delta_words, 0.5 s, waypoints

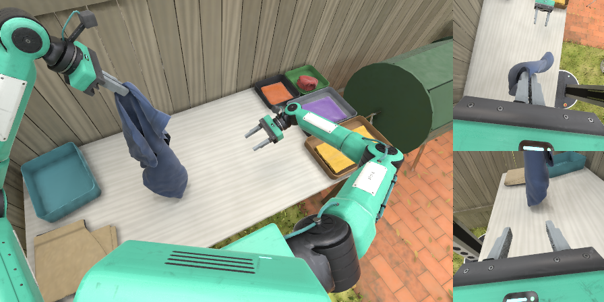R 121 830 569, -83 38 -41, -44 0 90, 60. L -251 431 449, 49 84 24, 44 0 -90, 3. Base. Camera 1067, 2 85 53, 100 -2 0

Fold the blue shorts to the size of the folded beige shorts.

R left 107 up 10 away 4 tipright 1 L left 1 up 1 tipaway 0 close 3 B500500500
